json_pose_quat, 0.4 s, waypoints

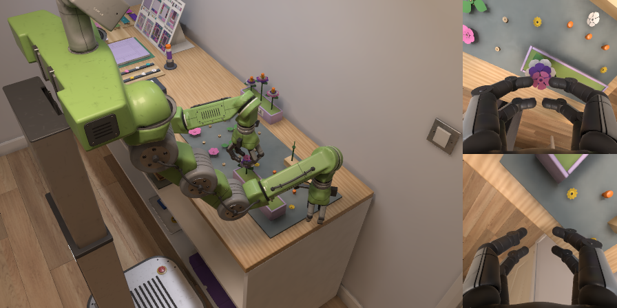R 547 -358 85, 0 0 -100, 72 69 0, 40, tips 18 -28 147, 18 28 146, -18 28 147, -18 -28 146. L 466 -68 141, 0 0 -100, 40 -92 0, 21, tips 18 20 131, 18 -17 131, -18 -13 129, -18 11 129. Base. Camera -178 -898 1180, 42 59 -69, 82 -57 0
{"right": {"position": [0.547, -0.358, 0.085], "rotation": [0.000, -0.391, -0.920, 0.001], "gripper": 0.040, "thumb": [0.018, -0.028, 0.147], "index": [0.018, 0.028, 0.146], "middle": [-0.018, 0.028, 0.147], "ring": [-0.018, -0.028, 0.146]}, "left": {"position": [0.466, -0.068, 0.141], "rotation": [0.000, -0.979, -0.203, 0.001], "gripper": 0.021, "thumb": [0.018, 0.020, 0.131], "index": [0.018, -0.017, 0.131], "middle": [-0.018, -0.013, 0.129], "ring": [-0.018, 0.011, 0.129]}, "base": [0.000, 0.000, 0.000]}

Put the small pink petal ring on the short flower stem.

{"right": {"thumb": [0.018, -0.027, 0.147], "middle": [-0.018, 0.028, 0.146]}, "left": {"position": [0.468, -0.067, 0.139], "rotation": [0.001, -0.977, -0.213, 0.001], "gripper": 0.006, "thumb": [0.018, 0.016, 0.129], "index": [0.018, -0.013, 0.129], "middle": [-0.018, -0.012, 0.129], "ring": [-0.018, 0.012, 0.129]}}
